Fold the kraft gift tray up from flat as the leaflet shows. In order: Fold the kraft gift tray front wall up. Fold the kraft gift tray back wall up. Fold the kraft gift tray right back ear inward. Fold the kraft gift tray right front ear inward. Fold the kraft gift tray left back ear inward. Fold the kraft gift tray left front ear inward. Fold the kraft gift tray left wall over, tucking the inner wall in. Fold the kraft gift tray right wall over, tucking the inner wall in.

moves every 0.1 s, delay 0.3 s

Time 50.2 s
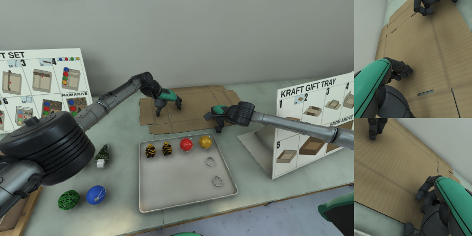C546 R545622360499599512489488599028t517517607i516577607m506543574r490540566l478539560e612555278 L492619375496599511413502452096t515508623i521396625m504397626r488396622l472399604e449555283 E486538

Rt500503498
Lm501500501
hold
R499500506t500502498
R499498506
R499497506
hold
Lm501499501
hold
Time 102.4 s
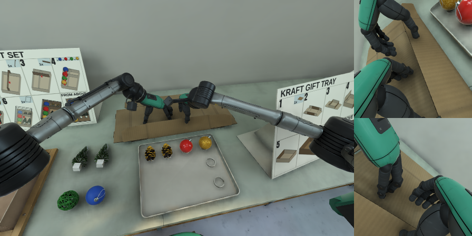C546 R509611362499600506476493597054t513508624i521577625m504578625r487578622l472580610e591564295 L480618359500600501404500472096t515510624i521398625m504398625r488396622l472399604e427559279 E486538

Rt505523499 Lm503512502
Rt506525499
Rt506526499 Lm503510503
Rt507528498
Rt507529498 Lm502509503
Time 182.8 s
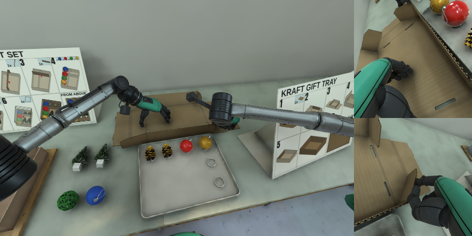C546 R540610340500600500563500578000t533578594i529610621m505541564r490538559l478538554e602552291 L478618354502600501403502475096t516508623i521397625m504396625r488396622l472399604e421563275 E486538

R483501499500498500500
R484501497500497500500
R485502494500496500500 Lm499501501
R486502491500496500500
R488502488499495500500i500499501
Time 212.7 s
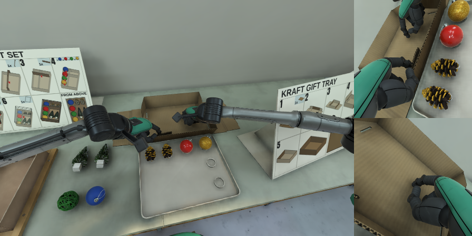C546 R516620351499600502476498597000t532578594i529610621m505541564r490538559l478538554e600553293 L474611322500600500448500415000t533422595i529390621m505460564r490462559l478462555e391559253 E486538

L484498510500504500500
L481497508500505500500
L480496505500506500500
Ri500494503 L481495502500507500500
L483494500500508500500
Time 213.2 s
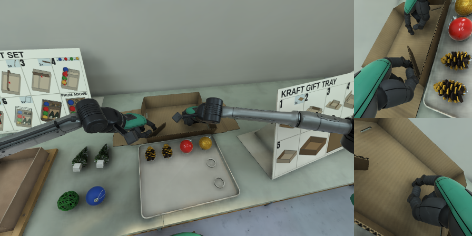C546 R516620351499600502476498597000t532578594i529610621m505541564r490538559l478538554e600553293 L468610327500600500444499417000t533422595i529390621m505460564r490462559l478462555e390557253 E486538

L483491498500507500500
Ri500495502 L484488497500507500500
L485488498499507500500
Ri500495502 L487490500499507500500
L488489504500507500500
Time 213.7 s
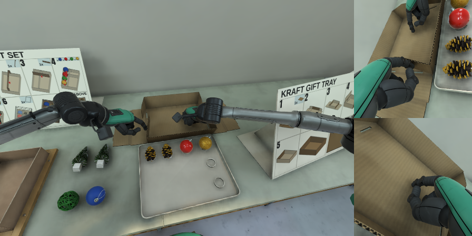C546 R516620351499600502476498597000t532578594i529609622m505541564r490538559l478538554e600553293 L457606327500600500433500426000t533422595i529391621m505460564r490462559l478462555e384553246 E486538

Ri500496501 L488487507500507500500
Ri500495501 L488487510499506500500
Ri500496501 L489488512499506500500
Ri500495501 L490489513500505500500
L493490512500504500500
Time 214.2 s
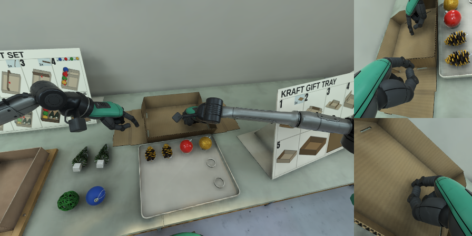C546 R516620351499600502476498597000t532578594i529610622m505541564r490538559l478538554e600553293 L450599328500600500424500435000t533422595i529391621m505460564r490462559l478462555e383551246 E486538

Ri499494501 L496493509500503500500
L497496506e501495504
L498498504
Ri499493502
hold
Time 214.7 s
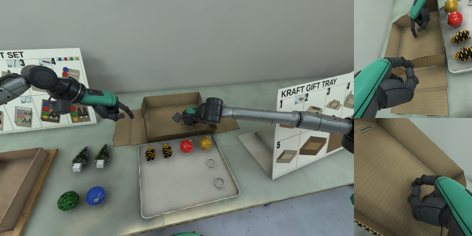C546 R516620351499600502476498597000t532578594i529610621m505541564r490538559l478538554e600553293 L446594333500600500419500441000t533422595i529391621m505460564r490462559l478462555e385550249 E486538

hold
R502507498i499492503
R502509498
R502510498
R502511499
R502511499
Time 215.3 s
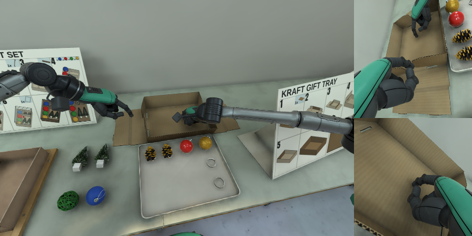C546 R516620351499600502476497597000t532578594i529610621m505541564r490538559l478538554e600553292 L446593334500600500419500441000t533422595i529391621m505460564r490462559l478462555e385548249 E486538

R502512499
Ri499492503
Ri500491504
hold
Ri500492503
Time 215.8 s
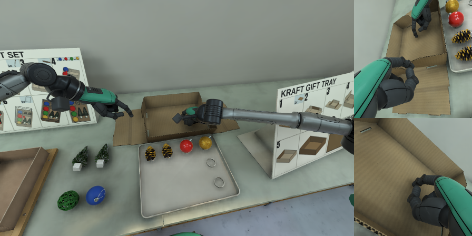C546 R516620351498600504475496597000t532578594i528610621m505541564r490538559l478538554e600553293 L446593334500600500419500441000t533422595i529391621m505460564r490462559l478462555e385548249 E486538

hold
Ri500493502 Lt500502502i499500500
Lt499516516i495500501m500499501
Lt494543529i491502502m501498505r500500502l500500501
Lt489568527i491504502m501498507r500498505l500499502
Lt486571513i492504502m501499506r500499504l501500503
Lt488550500i495502501m500498505l501500502
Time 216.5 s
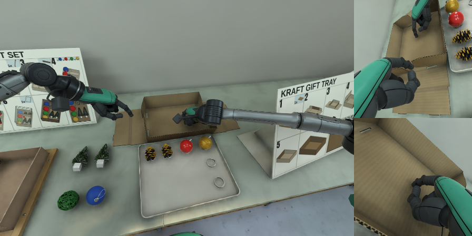C546 R516620351498600504476495597000t532578594i529610622m505541564r490538559l478538554e600553292 L446593334500600500419500441000t531438611i524390622m506459566r490462559l478462555e385548250 E486538

Lt493526496i497501500r500500502
Ll501499501
Lr500499501
Lm500500501r500499501l500499501
L499501503500501500500t499498500i499498499r500499501
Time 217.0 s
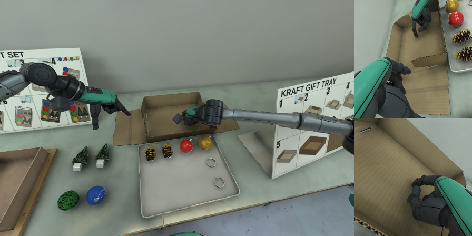C546 R516620351498600504476495597000t532578594i529610622m505541564r490538559l478538554e600553292 L446593334500600500419500441069t516511623i516397624m506457573r490461564l479462558e385548250 E486538

L498503505500503499500t499498501l500499501
Ri500493502 L496506508500505498500t500495501i500503500
R501512499 L494509511501508498500t500492502i500501500
L493512513501511497500t500482503i500510502m500500498r500500498l500500499
L493515515501512497500t500495500i500498498m500499500r500500501l500501500
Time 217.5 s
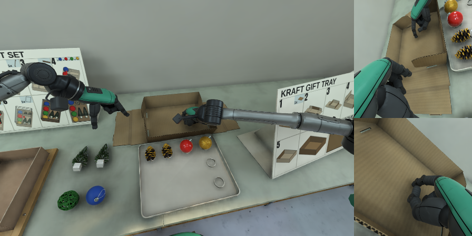C546 R516620351498600504476496597000t532578594i529610621m505541564r490538559l478538554e600553293 L445594336501600500417501445065t515510624i515402626m506457574r490460566l479461559e385549250 E486538

L494517516502511497500t500495499i500501498m500500501r500500501
R502512499 L495518515502511497500t500496495i500499498m500500501l501500501
Ri500494503 L495520514501510497500t500491489i500502497
L496521513501508498500t500492489i500506490
L497524511500507498500t500496491i501511483
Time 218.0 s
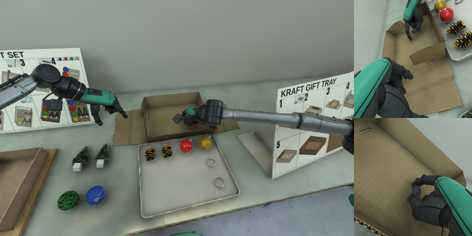C546 R516620351498600504476495597000t532578594i529610621m505541564r490538559l478538554e600553293 L442602342507600503407507464048t515496624i515410626m506456575r490460566l479461560e391555256 E486538

Ri500495502 L498526511500506499500t501495491i501509484
Ri500493502 L499525511501505499500t500493495i500503500m500500499r500500499l500500499
L499525508500504499500t501484493i501509502m500500497r500500497l500500498
Ri500494502 L499521506t500499499i500500499m500501500r500500499l499500500
Ri500494502 L500514505500501500500t500497500i501506494m500500499l500500499
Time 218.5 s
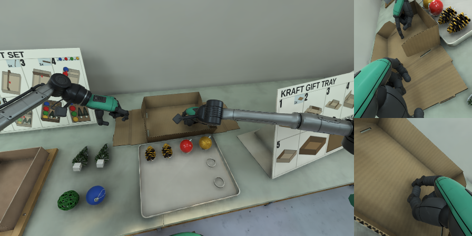C546 R516620351498600504476495597000t532578594i529610622m505541564r490538559l478538554e600553293 L440614348511599503403511477031t516485609i516421611m506456574r490460566l479461560e400560264 E486538

L500508503t500506501i499494498m500500502r500500502l500500501
L500504502t500501499i499497500r500500501
L499502502t500504499i500498498m500500501
Li500501498
Ri500494501
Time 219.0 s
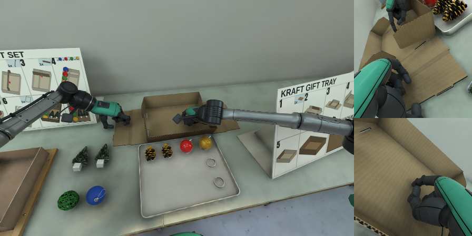C546 R516620351498600504476495597000t532578594i529610622m505541564r490538559l478538554e600553292 L440621349512599502403512479026t516481607i516423610m506457574r490460566l478461559e405562266 E486538

hold
hold
L500502502
R502512499i500495502
L500502502
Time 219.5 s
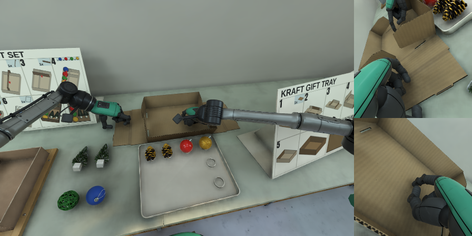C546 R516620351498600504476495597000t532578594i529610620m505541564r490538559l478538554e600553292 L440621349512599502403512479028t516483607i516424608m506457574r490460566l478461559e405562266 E486538

Ri500495503
R501512499i500494503
Ri500492503
L501504502
L501506502
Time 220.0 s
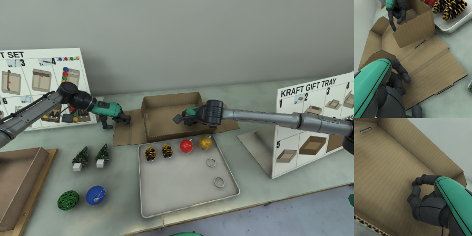C546 R516620351498600504476495597000t532578594i529611621m505541564r490538559l478538554e600553292 L440621350512599502403512479028t516483607i516424608m506457574r490460566l478461559e405562266 E486538

L501505502
Ri500493503
hold
hold
hold
L502503503
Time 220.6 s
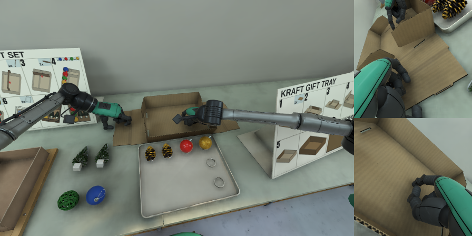C546 R516620351498600504476495597000t532578594i529610621m505541564r490538559l478538554e600553293 L441622350512599502403512479028t516483607i516424608m506457574r490460566l478461559e406563266 E486538

Ri501492503 L505503504
hold
hold
Ri501493502
hold
L501503502
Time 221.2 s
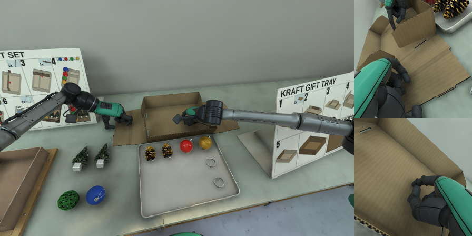C546 R516620351498600504476495597000t532578594i529610621m505541564r490538559l478538554e600553293 L442622350511599502403512479028t516483607i516424608m506457574r490460566l478461559e406563267 E486538

Ri500492502
hold
hold
L502503502t500499500
Ri500491503 L504503502e500498501
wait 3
Ri501491504
Ri501490504
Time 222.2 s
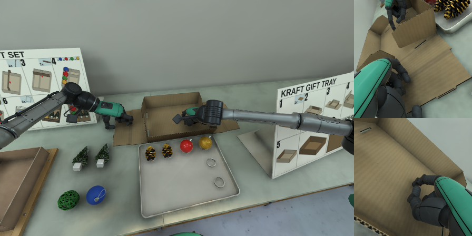C546 R516620351498600504476495597000t532578594i528610621m505541564r490538559l478538554e600553293 L442622351511599502403511478028t516483607i516424608m506457574r490460566l478461559e406562267 E486538

Ri501491503
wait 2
L504500502
L504497503t499499499
L504495503
L504494502
L503494502
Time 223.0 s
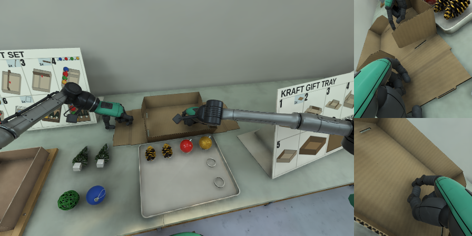C546 R516620351498600505476495597000t532578594i529610621m505541564r490538559l478538554e600553293 L442622350511599502403511478029t516484607i516424608m506457574r490460566l478461559e406562267 E486538

L503494502t500498499
L504494503
L504495503t500497498
L504496503
L504496503
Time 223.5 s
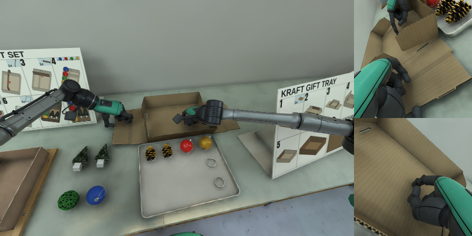C546 R516620351498600505476495597000t532578594i529610621m505541564r490538559l478538554e600553293 L443619350512599502403512478029t516484607i516424608m506457574r490460566l478461559e405561267 E486538

hold
hold
hold
hold
hold
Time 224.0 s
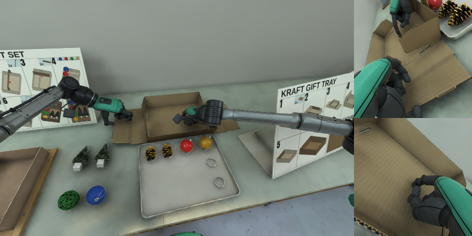C546 R516620351498600505476495597000t532578594i529610621m505541564r490538559l478538554e600553293 L443617351512599502403512478028t517483607i516424608m506457574r490460566l478461559e405560267 E486538

L505496503t498497498
L505493503
L505491503
L505491504
L506491504
L507491503t498499499
L506492503
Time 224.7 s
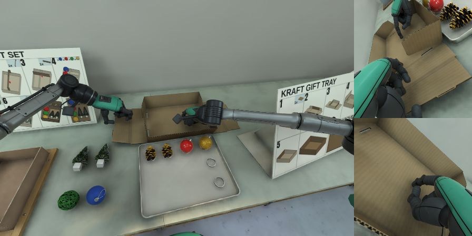C546 R516620351498600505476495597000t532578594i529610621m505541564r490538559l478538554e600553293 L443614351512599502403512478027t516482606i516424608m506457574r490460566l478461559e404559267 E486538

L506492503t499500499
L505492503t501502500
L504493503t501502501
L504493503t501502501
Ri499491503 L504493503
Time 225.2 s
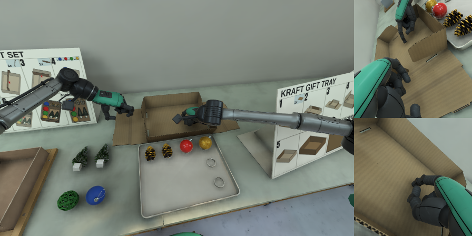C546 R516620351498600504476495597000t532578594i529610621m505541564r490538559l478538554e600553293 L445609351512599502403512479025t515481606i516424608m506457574r490460566l478461559e404558267 E486538

L504492502
L505492502
L505494502
L506495502
Le500495501
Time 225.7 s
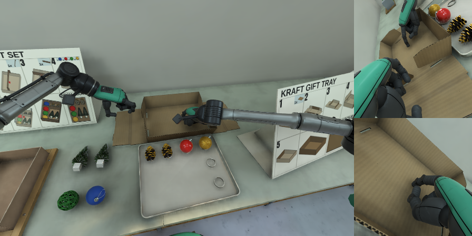C546 R516620351498600504476495597000t532578594i529610621m505541564r490538559l478538554e600553293 L448604352512599502403512479028t516483607i516424608m506457574r490460566l478461559e404556268 E486538

L501500502
hold
hold
hold
L497503502
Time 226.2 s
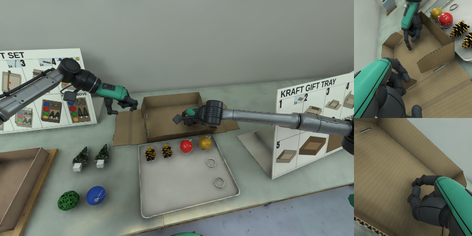C546 R516621351498600504476495597000t532578594i529610621m505541564r490538559l478538554e600553293 L450602352512599502403512479028t516483607i516424608m506457574r490460566l478461559e404555269 E486538

L494506501
L491509500
Ri500491504 L488512499
L486516498
L485518498500500500500
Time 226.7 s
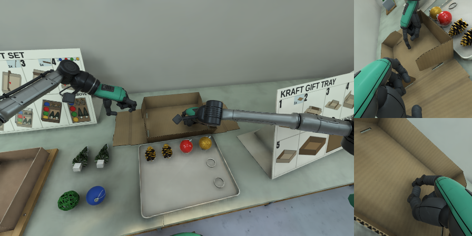C546 R516621351498600504476495597000t532578594i529610621m505541564r490538559l478538554e600554293 L448604352512599502403512479028t516483607i516424608m506457574r490460566l478461559e404555268 E486538

Ri500492503 L487520499
Ri500491503 L491521500
Ri501492502 L495521501
L497519501
L499519501
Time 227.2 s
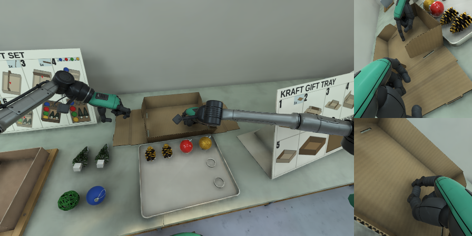C546 R516621351498600505476495597000t532578594i529610622m505541564r490538559l478538554e600553293 L441614350512599503403512479028t516483607i516424608m506457574r490460566l478461559e403559266 E486538

L500517502
Ri500491502 L501513503
L501508503
L502504502
L504504502
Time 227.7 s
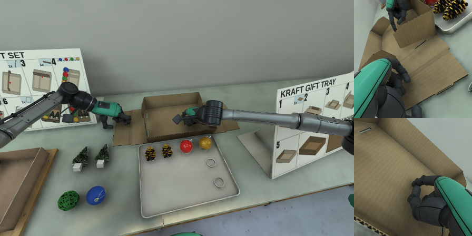C546 R516621351498600504476495597000t532578594i529610621m505541564r490538559l478538554e600554293 L440622350512599503403512479028t516483607i516424608m506457574r490460566l478461559e406563267 E486538

Ri500490503 L506504502
R502513499i500489504 L506504502
L505504502
hold
hold
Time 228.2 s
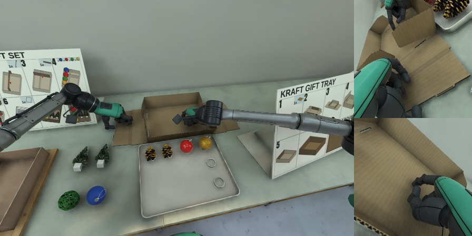C546 R516621351498600504476495597000t532578594i529610621m505541564r490538559l478538554e600554293 L442623351511599503403512479028t516483607i516424608m506457574r490460566l478461559e407563267 E486538

L503503501
L504502501
L504501502
L504499502t501498499
L504497502
Ri499489504 L504495502
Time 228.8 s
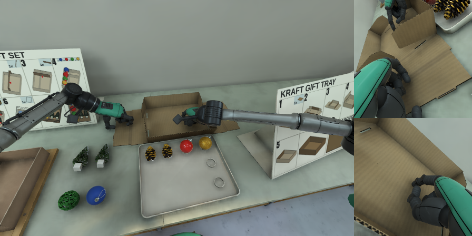C546 R516621352498600505476495597000t532578594i529610621m505541564r490538559l478538554e600554293 L442623351511599503403511479029t516484607i516424608m506457574r490460566l478461559e407563267 E486538

L504494502
Ri499490503 L504494502t500497498e497495501
L504494502
Ri500490503 L504494502t500497498
L504496502t500497498
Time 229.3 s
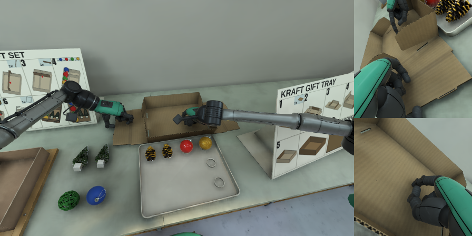C546 R516621351498600505476495597000t532578594i528610622m505541564r490538559l478538554e600554293 L443620351511599503403512479029t516484607i516424608m506457574r490460566l478461559e406562267 E486538

Lt500497498
hold
hold
hold
L505499502
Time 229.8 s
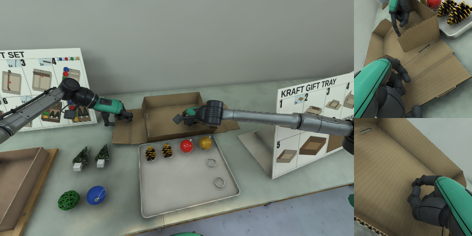C546 R516621351498600505476495597000t532578594i529610621m505541564r490538559l478538554e601553293 L443618351512599503403512479028t516483607i516424608m506457574r490460566l478461559e405561267 E486538

L506498502
Ri500490503 L507497502
L508497503
L508497503
L508497502
L508497502t499497498
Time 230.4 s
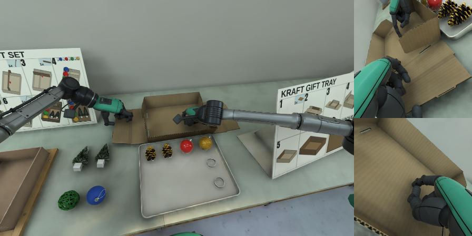C546 R516621351498600505476495597000t532578594i528610621m505541564r490538559l478538554e601553293 L443617351511599503403512478028t517483607i516424608m506457574r490460566l478461559e405560267 E486538

L508497503
Ri501490503 L508497503
L508497503
L508497502
L508497502
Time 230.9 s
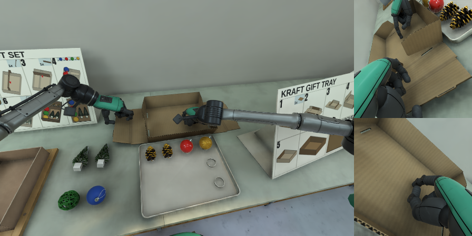C546 R516621351498600505476495597000t532578594i528610621m505541564r490538559l478538554e601553293 L444615351511599503403512478028t517483607i516424608m506457574r490460566l478461559e405560267 E486538

L508497503t499497498
Ri501490503 L508497503
L508498503
hold
hold
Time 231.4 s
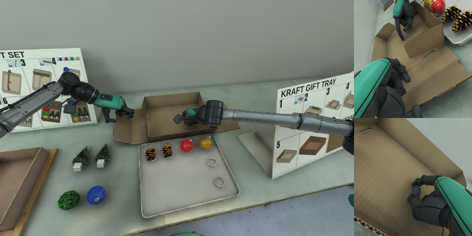C546 R516621351498600505476495597000t532578594i528610621m505541564r490538559l478538554e601553293 L445613351511599503403512478028t517483606i516424608m506457574r490460566l478461559e405559267 E486538

Lt498498499
hold
L505502502
Ri501489503
L506502502
L507501503
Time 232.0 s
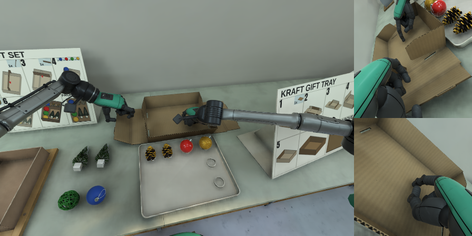C546 R516621352498600505476495597000t532578594i529610621m505541564r490538559l478538554e600553293 L445612351511599503403512478028t516483606i516424608m506457574r490460566l478461559e405559268 E486538

L508500503
L508499503
Ri501489504 L508500503
L508500503t499499499
L508500503
L508500503
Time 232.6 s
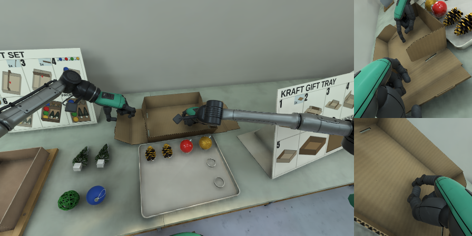C546 R516621352498600505476495597000t532578594i529610621m505541564r490538559l478538554e600553293 L447611352511599503403512479027t516483606i516424608m506457574r490460566l478461559e405559268 E486538

L508501503
L508501503
L508501503
hold
hold
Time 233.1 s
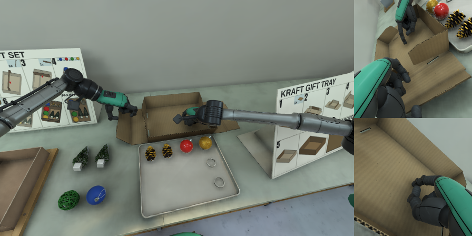C546 R516621352498600505476495597000t532578594i529610621m505541564r490538559l478538554e600553293 L448610352511599503403512478028t516483606i516424608m506457574r490460566l478461559e405558268 E486538

hold
hold
Ri501488503 L506504503
L508503503
L509503503t499499499
R501513498 L509503503
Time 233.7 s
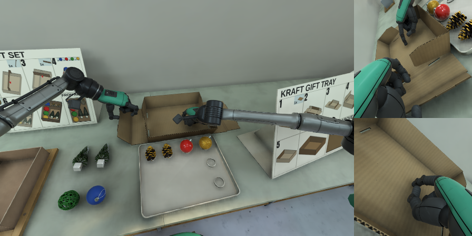C546 R516621352498600505476495597000t532578594i529610621m505541564r490538559l478538554e600553293 L449609352511599503403512478028t516483606i516424608m506457574r490460566l478461559e406558269 E486538

L509503503
Ri500488504 L508504503500501499500
L508504503
hold
L505505502
